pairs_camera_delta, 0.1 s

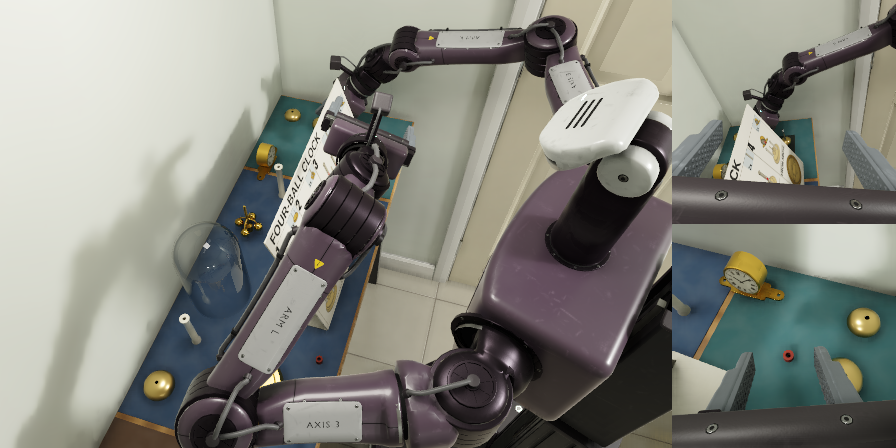R -33 -256 1310, -66 49 56, -13 -81 57, 54. L 58 -164 835, 16 -55 82, 93 37 7, 110. Base. Camera 1017, 0 -57 -82

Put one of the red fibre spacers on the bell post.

R: position x=-7 y=+8 z=+12 rotation rx=+0.4 ry=-0.1 rz=-1.3 | L: position x=+0 y=+0 z=+0 rotation rx=+0.1 ry=+0.0 rz=+0.0 | base forward=+0 left=+0 turn_left=+0.0
